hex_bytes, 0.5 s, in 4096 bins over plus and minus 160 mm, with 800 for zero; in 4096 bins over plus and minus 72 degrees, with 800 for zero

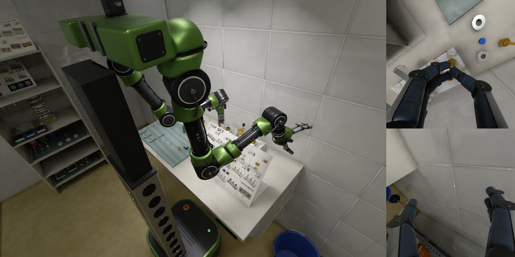R 431 645 663, 82 50 26, 44 -86 28, 126, tips 0 -75 146, 12 74 147, -12 74 147. L 98 782 1049, 0 100 -6, -6 6 100, 0, tips 0 7 145, 12 -9 146, -12 -5 145. Base. Camera 939, -7 61 79, 99 12 0

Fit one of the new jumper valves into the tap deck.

7FC7FF80380080080000080080080080080080080080080063680D9087FE7FE827FFF800800800800800800800800800800800800
